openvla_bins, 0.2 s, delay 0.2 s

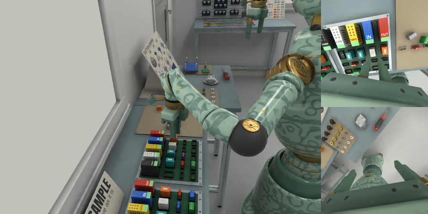R 457 -360 1125, 6 85 53, 70 -41 58, 110. L 55 97 854, 5 85 53, 51 -48 72, 23. Base. Camera 621, -6 -85 -53

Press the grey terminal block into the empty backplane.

128 128 128 128 128 128 255 121 115 164 130 159 147 53 128 128 128
